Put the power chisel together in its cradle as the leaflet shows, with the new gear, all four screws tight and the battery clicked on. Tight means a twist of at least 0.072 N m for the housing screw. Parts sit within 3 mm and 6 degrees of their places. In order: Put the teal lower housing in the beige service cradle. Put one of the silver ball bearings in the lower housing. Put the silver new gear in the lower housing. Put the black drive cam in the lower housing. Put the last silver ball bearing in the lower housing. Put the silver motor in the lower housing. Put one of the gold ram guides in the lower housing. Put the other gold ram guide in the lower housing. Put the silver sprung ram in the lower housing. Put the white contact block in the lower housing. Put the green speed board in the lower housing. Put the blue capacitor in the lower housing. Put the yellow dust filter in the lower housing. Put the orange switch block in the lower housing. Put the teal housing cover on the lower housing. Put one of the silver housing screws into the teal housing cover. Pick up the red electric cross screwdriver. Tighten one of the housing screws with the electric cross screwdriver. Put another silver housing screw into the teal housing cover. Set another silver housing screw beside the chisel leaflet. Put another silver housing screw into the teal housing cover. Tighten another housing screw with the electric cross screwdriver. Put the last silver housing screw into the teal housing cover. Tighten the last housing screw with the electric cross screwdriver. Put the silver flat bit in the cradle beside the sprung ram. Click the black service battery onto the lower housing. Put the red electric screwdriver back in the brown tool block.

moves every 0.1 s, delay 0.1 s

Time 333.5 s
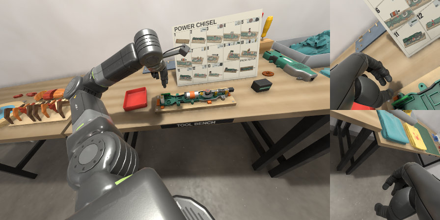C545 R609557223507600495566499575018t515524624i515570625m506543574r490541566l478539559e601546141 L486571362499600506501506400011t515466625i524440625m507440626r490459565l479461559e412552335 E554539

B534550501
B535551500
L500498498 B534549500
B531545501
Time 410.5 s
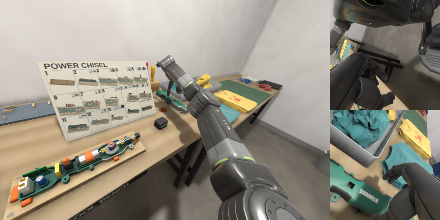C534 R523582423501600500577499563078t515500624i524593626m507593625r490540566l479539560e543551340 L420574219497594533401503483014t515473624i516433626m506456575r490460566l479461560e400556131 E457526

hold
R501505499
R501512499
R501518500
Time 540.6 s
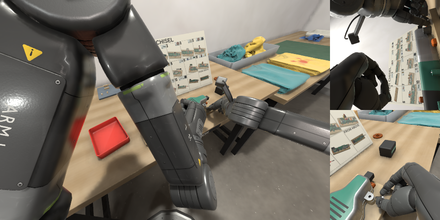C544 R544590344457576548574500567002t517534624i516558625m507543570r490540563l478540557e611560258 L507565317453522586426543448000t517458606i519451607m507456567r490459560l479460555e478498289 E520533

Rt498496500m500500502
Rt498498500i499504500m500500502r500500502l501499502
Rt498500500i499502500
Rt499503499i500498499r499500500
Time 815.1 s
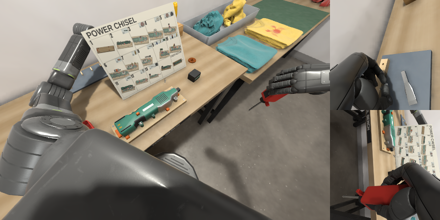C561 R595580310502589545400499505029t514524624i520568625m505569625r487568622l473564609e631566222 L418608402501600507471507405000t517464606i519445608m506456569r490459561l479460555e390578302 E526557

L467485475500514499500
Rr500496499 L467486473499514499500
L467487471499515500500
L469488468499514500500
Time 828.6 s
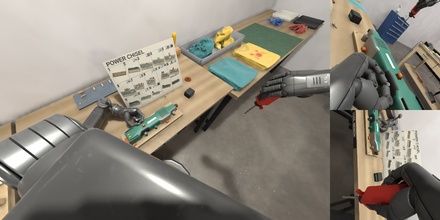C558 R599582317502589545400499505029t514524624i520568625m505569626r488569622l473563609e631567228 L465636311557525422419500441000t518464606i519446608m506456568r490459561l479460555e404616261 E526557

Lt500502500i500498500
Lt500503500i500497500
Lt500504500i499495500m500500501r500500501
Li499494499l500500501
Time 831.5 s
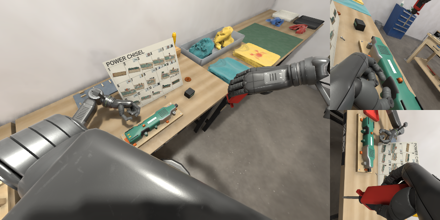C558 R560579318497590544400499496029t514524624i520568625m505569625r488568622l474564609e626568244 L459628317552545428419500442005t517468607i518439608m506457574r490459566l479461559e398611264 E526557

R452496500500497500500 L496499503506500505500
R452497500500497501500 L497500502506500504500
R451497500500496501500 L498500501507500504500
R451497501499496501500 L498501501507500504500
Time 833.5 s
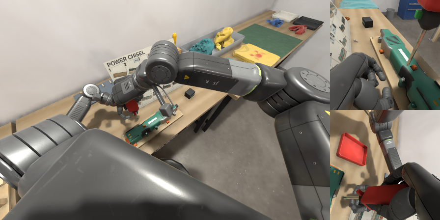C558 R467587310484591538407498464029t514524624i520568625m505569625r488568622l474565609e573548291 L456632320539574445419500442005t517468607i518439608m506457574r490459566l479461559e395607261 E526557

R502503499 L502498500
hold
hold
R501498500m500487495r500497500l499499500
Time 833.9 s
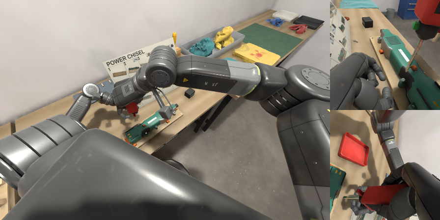C558 R467587310483591538407497464029t514524624i520568625m504569625r488568622l473565609e573549291 L455632320539574445419500442005t517468607i518439608m506457574r490459566l479461559e395607261 E526557

hold
hold
R502498500r500496499l500498500 L502499499
hold
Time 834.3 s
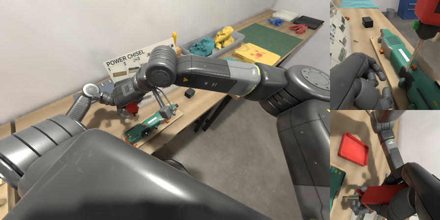C558 R467587310483591538407497464029t514524624i519568625m504569625r488568622l472564609e573549291 L456632320539574445419500442005t517468607i518439608m506457574r490459566l479461559e395607261 E526557

hold
hold
R502503498e500495500
R502508497
R503511497e499498500
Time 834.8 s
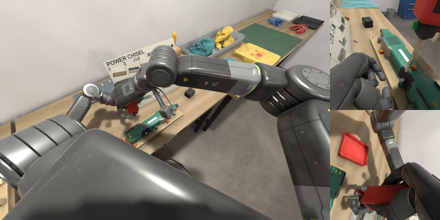C558 R467588310483591538407497464029t514524624i519568625m504569625r488568622l472563609e574548291 L456632320539574445419500442005t517468607i518439608m506457574r490459566l479461559e395607261 E526557

R502511498
R502510499
R501508499
R501504498
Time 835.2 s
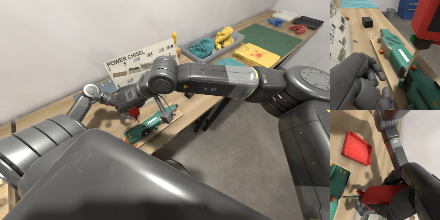C558 R467594310483591538407497464029t514524624i519568625m504569625r488568622l472563609e574550291 L456632320539574445419500442005t517468607i518439608m506457574r490459566l479461559e395607261 E526557

R501502498
hold
hold
hold
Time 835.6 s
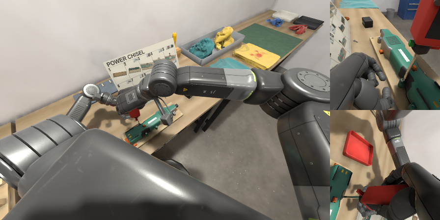C558 R467595309483591538407497464029t514524624i519568625m504569625r488568622l472563609e574550291 L456632320539574445419500442005t517468607i518439608m506457574r490459566l479461559e395607261 E526557

R501498501
R501499501
R501500501
R501501500
R501501499
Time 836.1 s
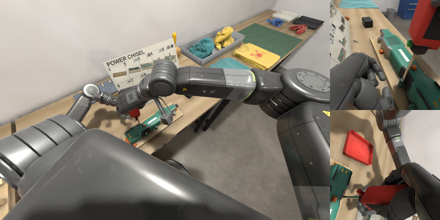C558 R467596310483591538407497464029t514524624i519568625m504569625r488568622l472563609e574551291 L456632320539574445419500442005t517468607i518439608m506457574r490459566l479461559e395607261 E526557

R501501498
hold
R502499499
Rt501536486r500496499
R501499500
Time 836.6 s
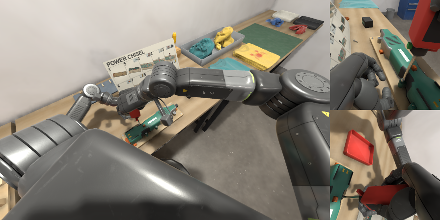C558 R467597309483591538407497464029t514524624i519568625m504569625r487568622l472563609e574551291 L456632320539574445419500442005t517468607i518439608m506457574r490459566l479461559e395607261 E526557

hold
R501499500
R502500499
hold
hold
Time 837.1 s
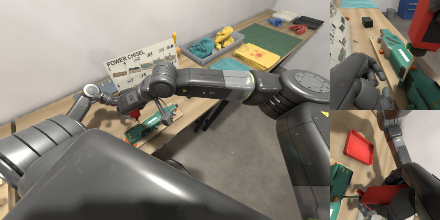C558 R467597310482591538407497464029t514524624i519568625m504569625r487568622l472563609e574551291 L456632320539574445419500442005t517468607i518439608m506457574r490459566l479461559e395607261 E526557

R501500500
R501501500
hold
hold
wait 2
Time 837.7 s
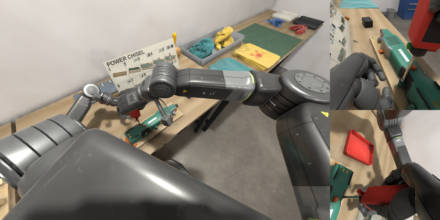C558 R467597310482591538407497464029t514524624i519568625m504569625r487568622l472563609e574551291 L456632320539574445419500442005t517468607i518439608m506457574r490459566l479461559e395607261 E526557

R501502501
hold
R502502500
R503503499
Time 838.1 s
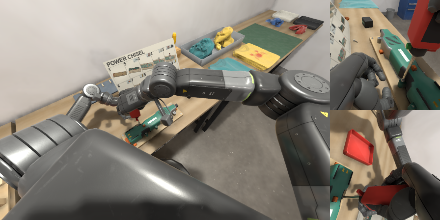C558 R467597310482591538407497464029t513524624i519568625m504569625r487568622l472563609e574551291 L456632320539574445419500442005t517468607i518439608m506457574r490459566l479461559e395607261 E526557

hold
hold
hold
hold
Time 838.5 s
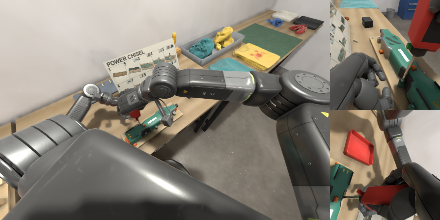C558 R467597310482591538407497464029t513524624i519568625m504569625r487568622l472563609e574552291 L456632320539574445419500442005t517468607i518439608m506457574r490459566l479461559e395607261 E526557

hold
hold
hold
hold
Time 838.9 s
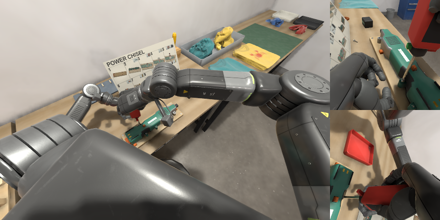C558 R467597310482591538407497464029t513524624i519568625m504569625r487568622l472563609e574552291 L456632320539574445419500442005t517468607i518439608m506457574r490459566l479461559e395607261 E526557

hold
hold
hold
hold
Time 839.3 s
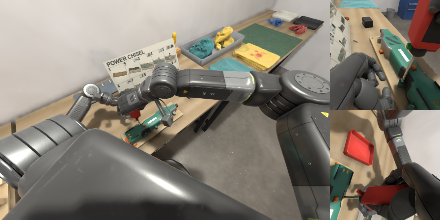C558 R467597310482591538407497464029t513524624i519568625m504569625r487568622l472563609e574552291 L456632320539574445419500442005t517468607i518439608m506457574r490459566l479461559e395607261 E526557

hold
hold
hold
hold
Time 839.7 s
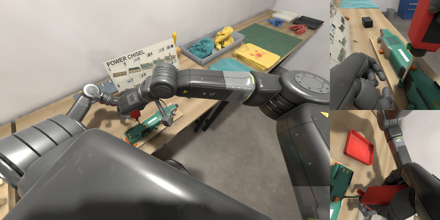C558 R468597310482591538407497464029t513524624i519568625m504569625r487568622l472563609e574552291 L456632320539574445419500442005t517468607i518439608m506457574r490459566l479461559e395607261 E526557

hold
hold
hold
Rt503537485i501479493m501487495r501495498l500501500
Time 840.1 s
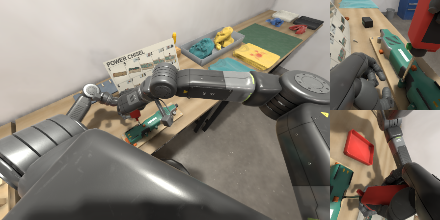C558 R468597310482591538407497464029t513524624i519568625m504569625r487568622l472563609e574552291 L456632320539574445419500442005t517468607i518439608m506457574r490459566l479461559e395607261 E526557

hold
Rt503537486r500495499l501500500
Rr500496499l501499500
hold
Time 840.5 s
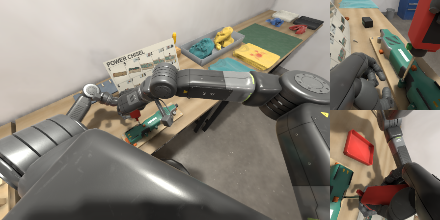C558 R467597310482591538407497464029t513524624i520568625m505569625r487568622l472564609e574552291 L456632320539574445419500442005t517468607i518439608m506457574r490459566l479461559e395607261 E526557

hold
hold
hold
hold
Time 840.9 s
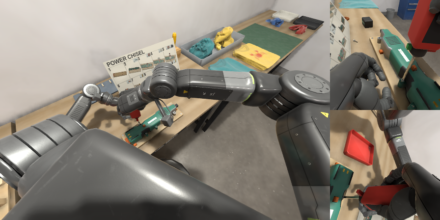C558 R467597310482591538407497464029t513524624i521568625m505569625r487568622l472563609e574552291 L456632320539574445419500442005t517468607i518439608m506457574r490459566l479461559e395607261 E526557

hold
hold
hold
hold
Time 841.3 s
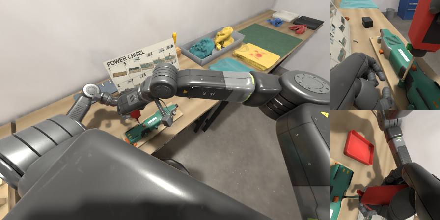C558 R467597310482591538407497464029t513524624i521568625m505569625r487568622l472563609e575552291 L456632320539574445419500442005t517468607i518439608m506457574r490459566l479461559e395607261 E526557

hold
hold
Rt504537485m501488495l501500500
hold
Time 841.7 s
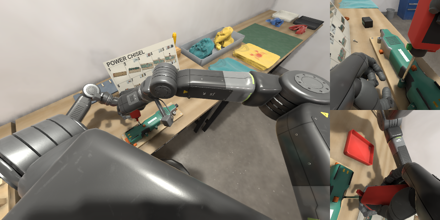C558 R468597310482591538407497464029t514524624i521568625m505569625r487568622l472563609e574552291 L456632320539574445419500442005t517468607i518439608m506457574r490459566l479461559e395607261 E526557

hold
hold
hold
hold
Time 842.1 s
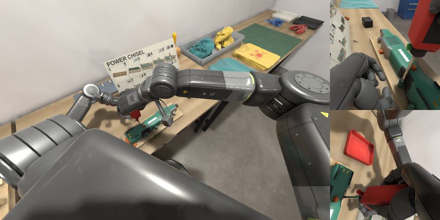C558 R468597310482591538407497464029t514524624i521568625m505569625r488568622l473564609e575552291 L456632320539574445419500442005t517468607i518439608m506457574r490459566l479461559e395607261 E526557

hold
hold
hold
hold
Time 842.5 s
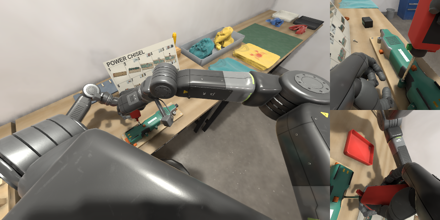C558 R468597310482591538407497464029t514524624i521568625m505569625r488568622l473564609e575552291 L456632320539574445419500442005t517468607i518439608m506457574r490459566l479461559e395607261 E526557

hold
Rt505537485l500499500
hold
hold
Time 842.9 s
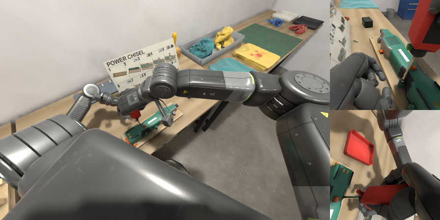C558 R468597310482591538407497464029t515524624i521568625m506569625r488568622l473563609e575552291 L456632320539574445419500442005t517468607i518439608m506457574r490459566l479461559e395607261 E526557

hold
hold
hold
hold
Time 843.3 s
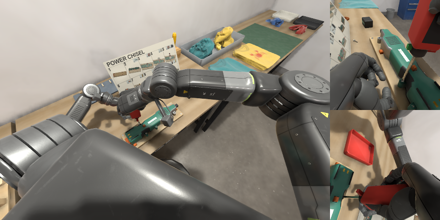C558 R468597310482591538407497464029t515524624i521568625m506569625r488568622l473563609e574552291 L456632320539574445419500442005t517468607i518439608m506457574r490459566l479461559e395607261 E526557

hold
hold
hold
hold
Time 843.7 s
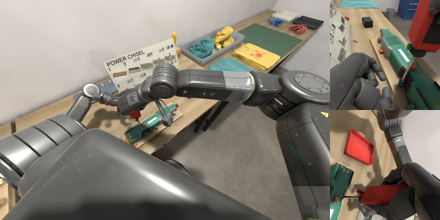C558 R468597310482591538407497464029t515524624i521568625m506569625r488568622l473563609e574552291 L456632320539574445419500442005t517468607i518439608m506457574r490459566l479461559e395607261 E526557

hold
hold
hold
hold
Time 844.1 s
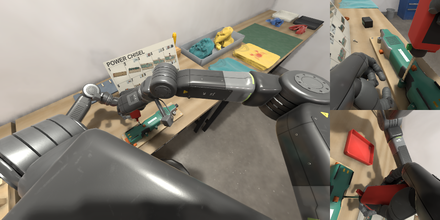C558 R468597310482591538407497464029t515524624i521568625m506569625r488568622l473563609e574552291 L456632320539574445419500442005t517468607i518439608m506457574r490459566l479461559e395607261 E526557

hold
hold
hold
hold
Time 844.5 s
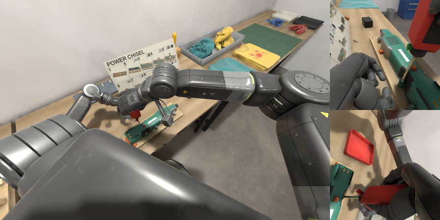C558 R468597310482591538407497464029t515524624i521568625m506569625r488568622l473563609e574552291 L456632320539574445419500442005t517468607i518439608m506457574r490459566l479461559e395607261 E526557

hold
hold
hold
hold
